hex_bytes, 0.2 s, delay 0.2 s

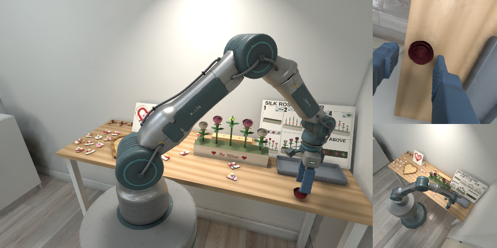R 446 536 621, 0 100 0, 32 0 95, 57. Base. Camera 600, -1 41 91, 100 2 0

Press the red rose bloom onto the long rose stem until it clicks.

7F87F788E8008008005E8800800800
